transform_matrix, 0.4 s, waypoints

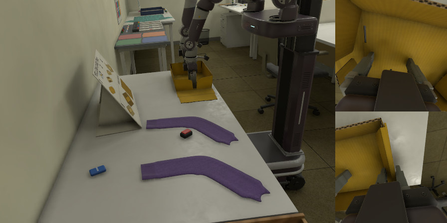R 470 -159 45, -1 0 -100, 1 -100 0, 27. L 470 43 15, 0 0 -100, 0 -100 0, 94. Base. Camera 673 1447 556, -3 -89 -45, -99 8 -8
right matrix: 1.000 0.005 -0.007 0.470 0.005 -1.000 -0.005 -0.159 -0.007 0.005 -1.000 0.045; gripper: 0.027
left matrix: 1.000 0.000 0.001 0.470 0.000 -1.000 0.000 0.043 0.001 0.000 -1.000 0.015; gripper: 0.094
base: 0.000 0.000 0.000

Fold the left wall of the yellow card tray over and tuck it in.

right matrix: 1.000 0.005 -0.008 0.469 0.005 -1.000 -0.004 -0.156 -0.008 0.004 -1.000 0.024; gripper: 0.016
left matrix: 1.000 -0.001 -0.003 0.468 -0.001 -1.000 0.001 0.045 -0.003 -0.001 -1.000 0.002
